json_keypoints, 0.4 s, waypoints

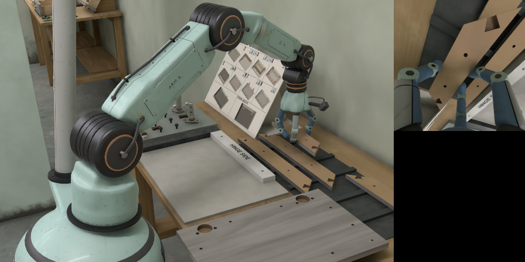R 583 189 59, 0 0 -100, -100 4 0, 47, tips 0 -43 147, 17 18 143, -20 18 143. Base. Camera -208 -932 699, 35 84 -41, 91 -41 -5
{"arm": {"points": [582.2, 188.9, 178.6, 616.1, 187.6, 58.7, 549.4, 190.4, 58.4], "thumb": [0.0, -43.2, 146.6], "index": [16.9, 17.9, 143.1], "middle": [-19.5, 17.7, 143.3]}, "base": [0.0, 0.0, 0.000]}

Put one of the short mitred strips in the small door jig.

{"arm": {"points": [519.9, 194.8, 188.6, 545.4, 189.8, 68.5, 494.2, 200.4, 68.6], "thumb": [0.0, -22.1, 141.6], "index": [10.9, 2.9, 139.1], "middle": [-14.5, 5.8, 140.3]}, "base": [-0.1, 0.1, 0.000]}
